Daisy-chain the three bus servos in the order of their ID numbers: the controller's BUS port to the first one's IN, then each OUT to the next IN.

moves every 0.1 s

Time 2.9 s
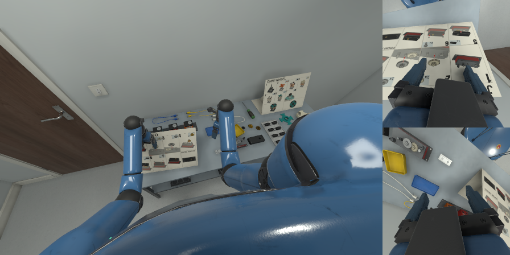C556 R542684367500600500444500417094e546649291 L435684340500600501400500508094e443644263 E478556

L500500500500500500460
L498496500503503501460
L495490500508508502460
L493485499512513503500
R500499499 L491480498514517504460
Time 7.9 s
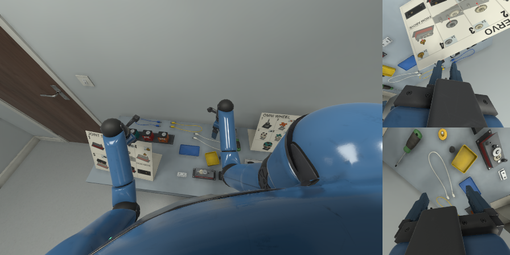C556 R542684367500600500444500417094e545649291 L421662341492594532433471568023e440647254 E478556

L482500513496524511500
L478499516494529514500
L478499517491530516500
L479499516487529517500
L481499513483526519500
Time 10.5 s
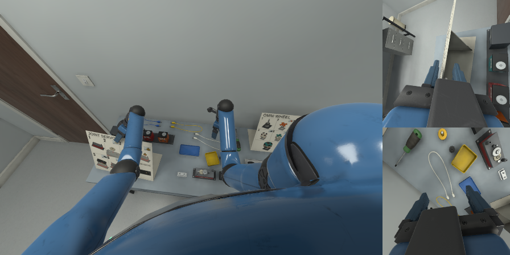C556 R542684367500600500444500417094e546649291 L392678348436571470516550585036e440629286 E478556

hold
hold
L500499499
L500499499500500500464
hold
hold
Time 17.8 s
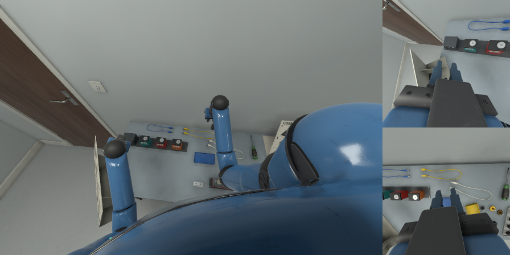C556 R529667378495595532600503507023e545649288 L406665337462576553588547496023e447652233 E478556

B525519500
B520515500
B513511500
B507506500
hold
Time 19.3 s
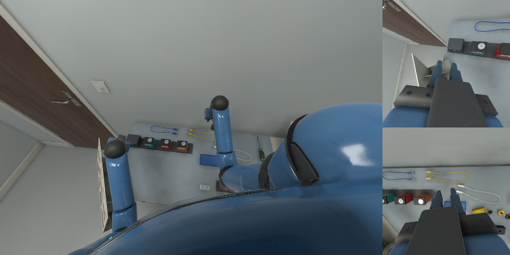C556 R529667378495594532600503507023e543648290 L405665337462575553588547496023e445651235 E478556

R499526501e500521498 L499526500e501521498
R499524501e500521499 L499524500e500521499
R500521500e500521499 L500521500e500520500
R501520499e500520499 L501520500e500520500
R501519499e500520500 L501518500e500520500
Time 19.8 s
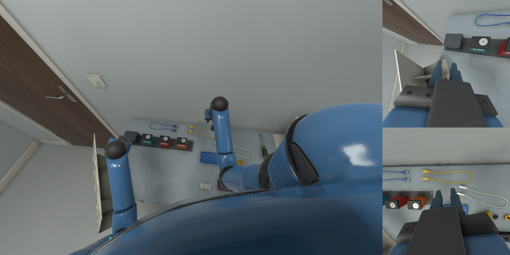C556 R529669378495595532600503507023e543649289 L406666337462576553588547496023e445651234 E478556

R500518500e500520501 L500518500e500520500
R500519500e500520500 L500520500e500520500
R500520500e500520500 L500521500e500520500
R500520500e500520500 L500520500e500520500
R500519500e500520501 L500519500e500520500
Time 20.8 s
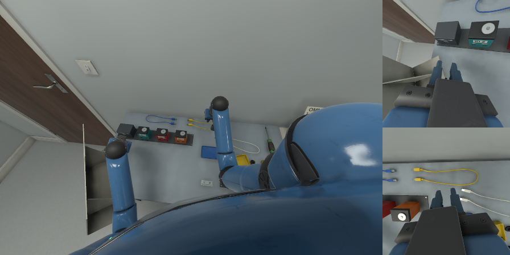C556 R529668378495594532600503507023e543648289 L406666337462576553588547496023e445651234 E478556

R500514499e500520503 L500513500e499520503
R500507500e500513502 L500507500e499513503
R500502500
hold
hold
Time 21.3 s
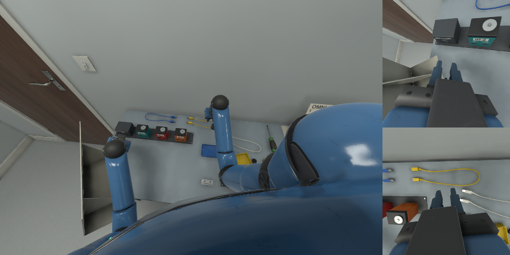C556 R529667378495594532600503507023e543649290 L406664337462575553588547496023e445652235 E478556

hold
hold
R492502504500492498500 L512497499497498493500
R484504508501483495500 L525493497494495484500
R477506512502475493500 L538489496492492477500
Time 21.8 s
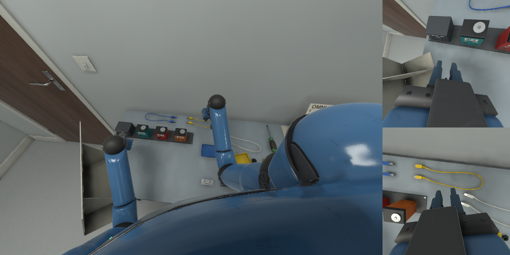C556 R524668380494594532597498524023e542649291 L413662336472584547595532499023e444651239 E478556

R472508515503469491500 L550485495491489472500
R469508516503466490500 L557482495494488470500
R469508516502466490500 L559482495499488469500
R469508515502467489500 L555483495506489468500
R469509515502467487500 L549484496512491468500
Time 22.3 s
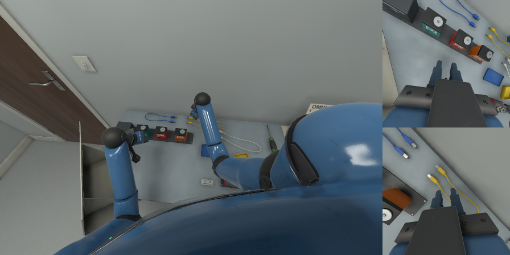C556 R507673389493594532560479577023e536646298 L443653334514587547595475518023e444650246 E478556

R470510515502468487500 L542487497515494469500
R472511514501470487500 L535488498516495470500
R476513513499474487500 L526489498513496475500
R481514513499480489500 L518492499510498482500
R488515510499487493500 L510495500506499490500
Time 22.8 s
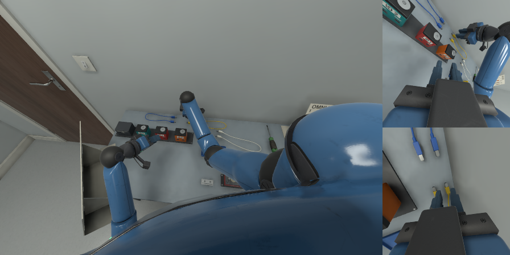C556 R494680397500596529511471595023e528640308 L458648334543561566574434514023e447652228 E478556

R494515507499493496500
R497509504500497498500
R499503501
L500500499
hold
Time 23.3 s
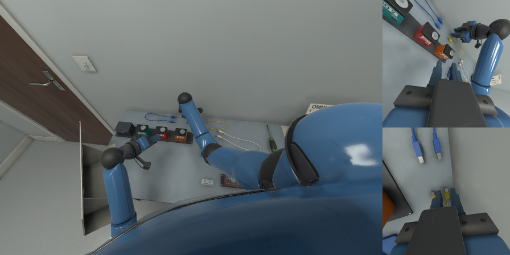C556 R492684398501596529506471595023e526639310 L458648334543560567573433513023e447652227 E478556

hold
hold
R504507500500501501500
R507515501500502501500
R505517502500502500500
R502515504
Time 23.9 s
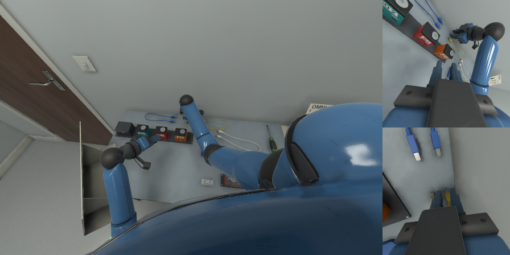C556 R494689398501596529509471595023e527639309 L458648334543560567573433513023e447652227 E478556

R501511504
R500506502
hold
R500500500
hold
hold
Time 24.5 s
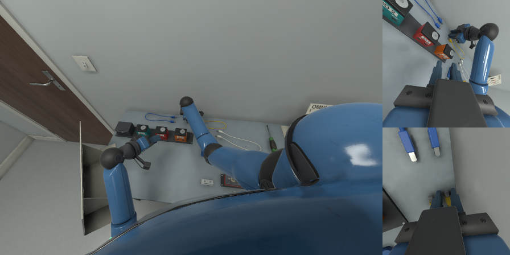C556 R494693400502596529509471595023e527639310 L458648334543560567573433513023e447652227 E478556

R500500500500500500477
hold
hold
hold
hold
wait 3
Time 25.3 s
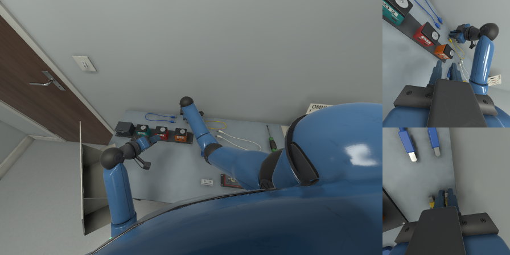C556 R494693400502596529509471595011e527639310 L458648334543560567573433513023e447652227 E478556

R500485499
R500470498501500501500
R499460496
R498455492500501501500
R494449486501502502500
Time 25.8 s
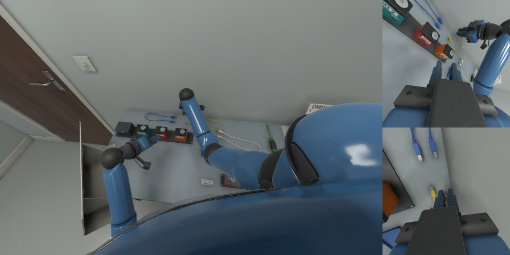C556 R494673397500595531510470595011e527639309 L458648334543560567573433513023e447652227 E478556

R491446479503504504500
R486449470504507508500
R482454464503509511500
R477460469502513515500
R474466479500517520500 L501498501
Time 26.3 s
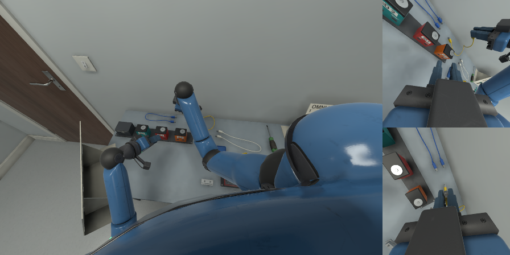C556 R484647381486592538534469589011e525641304 L458648334543560567573433513023e447652227 E478556

R474469489495520524500 L504493505496501506500
R475470495491522528500 L507485510491502512500
R479473493488522529500 L510476516488504516500
R484476488485519530500 L513469520489506517500
R490482482481516530500 L514467521497508509500
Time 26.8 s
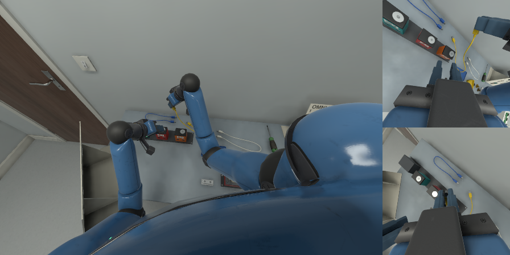C556 R473632375453583530571516568011e525640307 L464635341532578554587454516023e446649251 E478556

R494488479478514529500 L514469521505509500500
R497493478477511528500 L513477518510508494500
R498497479476508526500 L511485516512506490500
R500499483479506522500 L511496517509504491500
R501500488484504516500 L512506517506502495500
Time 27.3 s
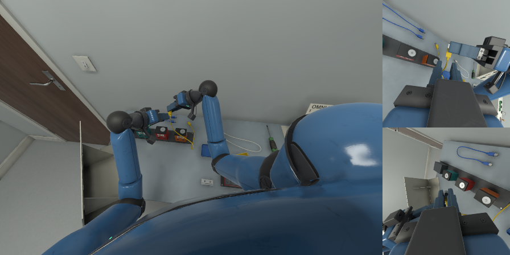C556 R472630365422562510561570537011e536645302 L470628352546565561582443498023e446646260 E478556

R501500494491501508500 L512511515503501498500
R500500498497500503500 L510512513501500499500
L508510510
L506508506
L502504503
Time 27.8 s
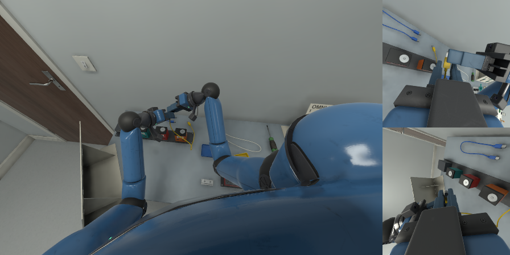C556 R472630364419559507557575533011e537645300 L475633358547563562582442496023e447646259 E478556

hold
L500499500
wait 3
L500500500500500500477
hold
L500499500
